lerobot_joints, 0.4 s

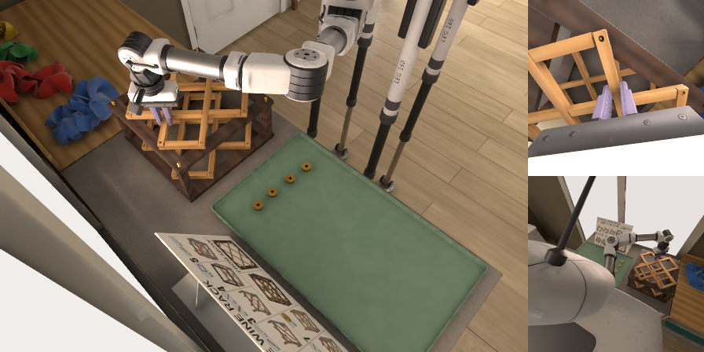R joints -29 106 89 89 74 91 -106, 764 -161 176, -1 0 -100, 71 -71 0, 15. Torso joints 685. Base. Camera 1024 527 934, -35 -41 -84, -72 70 -4
{"j1.pos": -28.9, "j2.pos": 105.7, "j3.pos": 88.9, "j4.pos": 89.4, "j5.pos": 73.9, "j6.pos": 91.2, "j7.pos": -106.0, "grip.pos": 14, "t1.pos": 684.7, "forward.pos": 0.0, "left.pos": 0.0, "turn_left.pos": 0.0}

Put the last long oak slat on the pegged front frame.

{"j1.pos": -29.0, "j2.pos": 105.4, "j3.pos": 89.4, "j4.pos": 89.8, "j5.pos": 74.5, "j6.pos": 90.7, "j7.pos": -106.2, "grip.pos": 27, "t1.pos": 684.6, "forward.pos": 0.0, "left.pos": 0.0, "turn_left.pos": 0.0}
